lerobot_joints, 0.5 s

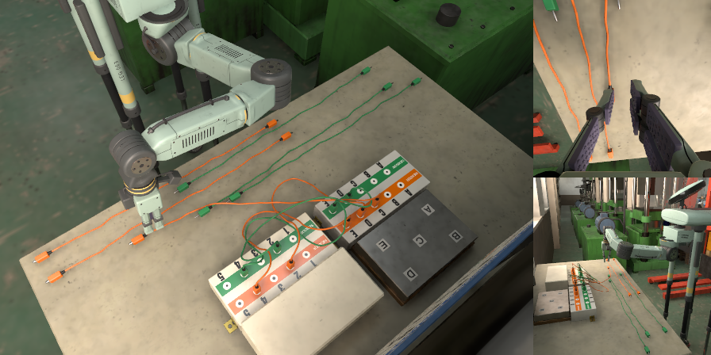R joints -19 99 78 107 -100 -92 6, 614 -301 101, 4 -12 -99, 99 -10 5, 21. Torso joints 620. Base. Camera 1114 -344 1009, -41 32 -86, 60 80 1
{"j1.pos": -19.0, "j2.pos": 99.1, "j3.pos": 77.8, "j4.pos": 107.3, "j5.pos": -100.3, "j6.pos": -92.0, "j7.pos": 5.8, "grip.pos": 18, "t1.pos": 619.8, "forward.pos": 0.0, "left.pos": 0.0, "turn_left.pos": 0.0}

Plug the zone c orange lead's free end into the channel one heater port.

{"j1.pos": -16.4, "j2.pos": 94.4, "j3.pos": 77.9, "j4.pos": 108.8, "j5.pos": -97.8, "j6.pos": -88.0, "j7.pos": -1.5, "grip.pos": 18, "t1.pos": 617.2, "forward.pos": 0.0, "left.pos": 0.0, "turn_left.pos": 0.0}
